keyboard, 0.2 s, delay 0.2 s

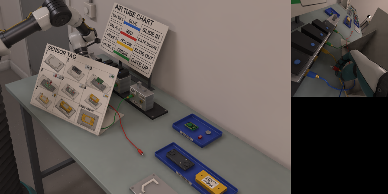R -235 935 1573, 1 100 1, 55 0 -83, 7, tips 14 33 125, 23 56 125, 6 55 125, -10 43 56, -22 41 51. Base. Camera 1858, 2 54 84, 100 -4 0

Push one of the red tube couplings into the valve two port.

> d5 w4 x7
